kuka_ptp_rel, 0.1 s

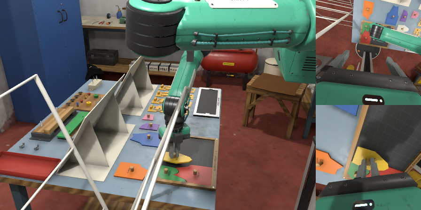R joints 58 12 -104 87 -122 70 -38, 452 26 48, -1 -1 -100, -84 -54 1, 13. L joints 92 29 -79 128 -82 98 -81, 397 66 472, 0 0 -100, 0 -100 0, 110. Torso joints 903. Base. Camera 310 961 735, 19 -87 -45, -98 -21 0

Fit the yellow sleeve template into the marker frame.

R: PTP_REL {A1 -0.11, A2 -0.18, A3 0.00, A4 -0.37, A5 -0.01, A6 -0.11, A7 -0.14}
R: GRIP(0.4)
